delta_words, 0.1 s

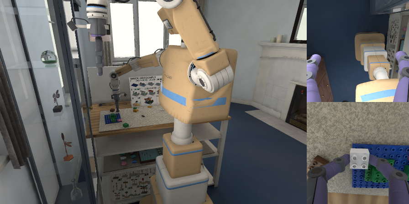R -310 582 1364, 0 100 0, 30 0 -95, 26, tips 0 -19 147, 0 23 148. L -177 95 586, -4 100 -1, -24 0 97, 126, tips 0 75 146, 0 -74 147. Base. Camera 641, 0 35 94, 100 1 0

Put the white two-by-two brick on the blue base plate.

R down 16 tipnear 1 close 15t500513496i500479493 L right 0 B500500500
